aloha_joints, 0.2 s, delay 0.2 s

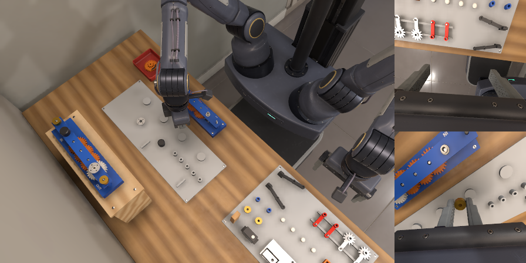R joints 6 36 41 88 -40 79 -103, 477 -98 80, 0 0 -100, 53 85 0, 21. L joints 11 -5 1 98 -20 84 -8, 342 355 170, 0 0 -100, 0 -100 0, 110. Torso joints 379. Base. Camera 723 279 990, -26 -32 -91, -71 70 -4
[0.190, -0.079, 0.023, 1.709, -0.345, 1.459, -0.137, 1.00, 0.101, 0.624, 0.711, 1.531, -0.703, 1.379, -1.801, 0.19, 0.379, 0.000, 0.000, 0.000]

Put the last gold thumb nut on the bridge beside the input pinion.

[0.190, -0.079, 0.023, 1.710, -0.345, 1.459, -0.137, 1.00, 0.095, 0.626, 0.806, 1.574, -0.722, 1.412, -2.121, 0.15, 0.379, 0.000, 0.000, 0.000]
